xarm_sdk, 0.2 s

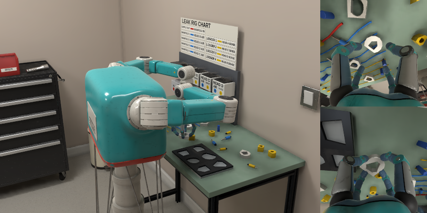R 309 76 55, 0 1 -100, 54 84 1, 39, tips 0 -25 123, 29 0 122, 0 27 122, -29 0 122. L 398 252 88, 0 0 -100, 39 -92 0, 73, tips 0 44 123, 43 0 123, 0 -43 123, -43 0 123. Base. Camera -304 -1295 752, 32 88 -35, 94 -35 -2
right.set_servo_cartesian([308.8, 75.9, 55.2, 179.6, 0.0, 147.4])
right.set_gripper_position(262)
right.move_thumb(0.0, -24.8, 122.7)
right.move_index(28.9, 0.0, 122.4)
right.move_middle(0.0, 27.5, 122.4)
right.move_ring(-29.1, 0.0, 122.4)
left.set_servo_cartesian([398.3, 252.0, 88.2, -179.8, 0.2, 22.9])
left.set_gripper_position(494)
left.move_thumb(0.0, 44.0, 123.2)
left.move_index(42.6, 0.0, 122.9)
left.move_middle(0.0, -42.6, 122.9)
left.move_ring(-42.5, 0.0, 122.9)
base.move(0.0, 0.0, 0.0)

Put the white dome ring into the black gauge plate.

right.set_servo_cartesian([323.3, 35.1, 55.4, 180.4, -0.1, 126.4])
right.set_gripper_position(161)
right.move_thumb(0.0, -9.6, 115.9)
right.move_index(6.8, 0.0, 113.0)
right.move_middle(0.0, 5.3, 112.1)
right.move_ring(-6.0, 0.0, 112.9)
left.set_servo_cartesian([403.7, 247.5, 62.3, -179.8, 0.2, 26.4])
left.set_gripper_position(501)
left.move_thumb(0.0, 44.1, 123.3)
left.move_index(43.9, 0.0, 122.9)
left.move_middle(0.0, -43.9, 122.9)
left.move_ring(-43.8, 0.0, 123.0)
